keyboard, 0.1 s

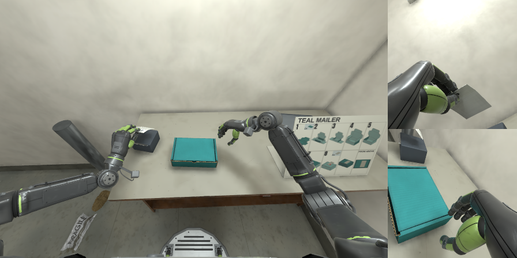R 153 493 408, -21 98 -6, -65 -10 75, 40, tips 15 19 124, 21 74 126, 4 75 126, -13 75 121, -26 80 111. L -265 448 417, 18 36 92, -7 93 -35, 0, tips 15 -43 124, 21 -54 125, 4 -55 124, -13 -50 120, -28 -51 109. Base. Head 0 46. Camera 1449, 0 72 70, 100 0 0

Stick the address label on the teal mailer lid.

R> a2 f1 w2 l1 x18 thumb 0 3 0 index 0 -2 0 middle 0 -1 0 ring 0 -4 0 little 0 -4 0 L> d15 s2
